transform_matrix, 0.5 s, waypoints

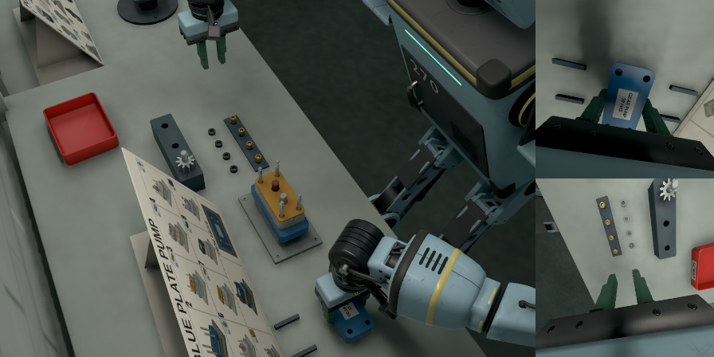R 481 -295 203, 0 0 -100, 100 1 0, 28. L 464 256 32, 0 0 -100, 100 1 0, 58. Base. Camera 775 598 992, -26 -55 -79, -90 44 -1
right matrix: -0.010 1.000 -0.002 0.481 1.000 0.010 -0.002 -0.295 -0.002 -0.002 -1.000 0.203; gripper: 0.028
left matrix: -0.012 1.000 -0.004 0.464 1.000 0.012 0.002 0.256 0.003 -0.004 -1.000 0.032; gripper: 0.058
base: 0.000 0.000 0.000

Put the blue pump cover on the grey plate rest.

right matrix: -0.011 1.000 -0.002 0.480 1.000 0.011 -0.002 -0.295 -0.002 -0.002 -1.000 0.203
left matrix: -0.011 1.000 -0.004 0.463 1.000 0.011 0.003 0.255 0.003 -0.004 -1.000 0.032; gripper: 0.048
base: -0.001 0.000 0.000
